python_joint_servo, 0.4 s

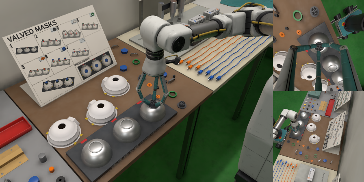R joints 63 45 -77 129 71 -97 -38, 436 -118 72, -3 0 -100, -49 87 2, 21, tips 0 -15 199, 17 10 199, -14 8 199. Torso joints 382. Base. Camera 11 396 719, 53 -53 -67, -71 -71 0
arm.servo_j([1.097, 0.780, -1.347, 2.253, 1.240, -1.686, -0.670])
arm.gripper.move(0.021)
arm.move_thumb(0.000, -0.015, 0.199)
arm.move_index(0.017, 0.010, 0.199)
arm.move_middle(-0.014, 0.008, 0.199)
torso.move(0.382)
base.move(0.000, 0.000, 0.000)

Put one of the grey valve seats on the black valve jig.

arm.servo_j([1.119, 0.782, -1.327, 2.266, 1.276, -1.707, -0.661])
arm.gripper.move(0.028)
arm.move_thumb(0.000, -0.019, 0.199)
arm.move_index(0.020, 0.013, 0.199)
arm.move_middle(-0.018, 0.011, 0.199)
